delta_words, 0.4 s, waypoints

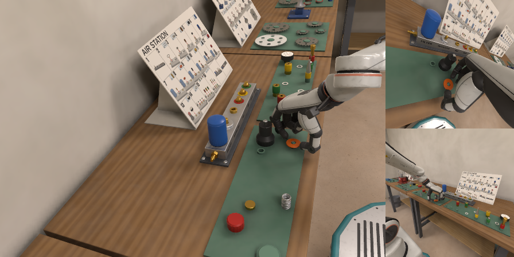R 208 592 699, 1 100 0, -55 0 84, 27, tips 23 33 154, 24 100 157, 9 62 106, -14 57 94, -30 55 85. Base. Camera 598, -8 58 81, 99 13 0

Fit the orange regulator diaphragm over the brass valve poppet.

R left 2 near 1 tipaway 0 close 4t501505500i500497500m500500500r500500500l500500500 B500500500
